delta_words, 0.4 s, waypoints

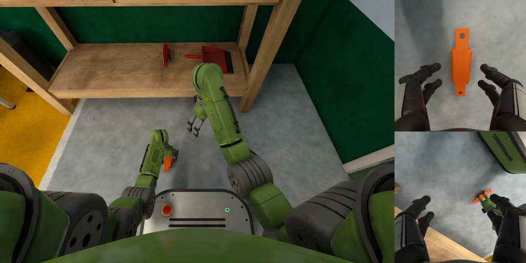R 29 580 373, 0 100 0, -71 0 -71, 113, tips 19 -64 147, 18 64 147, -18 64 147, -18 -64 147. L -180 918 347, 0 100 0, -99 0 11, 74, tips 19 45 147, 18 -45 147, -18 -45 147, -18 45 147. Base. Head 0 60. Camera 994, 0 87 50, 100 0 0

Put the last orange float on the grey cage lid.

R right 0 open 1t500500500i500501500m500500500r500500500 L left 3 down 49 away 1 tipaway 0 open 1t500500500i500500500m500500500r500500500 B500500500
